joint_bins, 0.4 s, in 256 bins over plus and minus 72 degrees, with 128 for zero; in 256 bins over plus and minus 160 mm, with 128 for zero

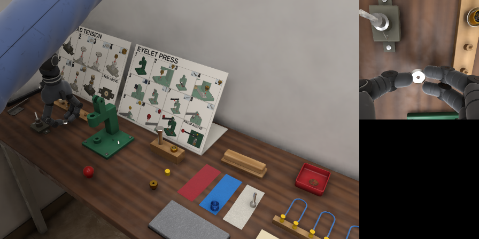R joints 113 -7 -121 105 -53 12 -158, 600 217 39, 3 0 -100, 100 -2 3, 16, tips 0 -22 158, 15 17 160, -15 17 160. Torso joints 633. Base. Camera 103 -750 763, 63 51 -58, 63 -78 0

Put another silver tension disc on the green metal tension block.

131 128 132 129 127 131 128 2 128 128 128 128 128 128 128 128 128 128 128 128 128
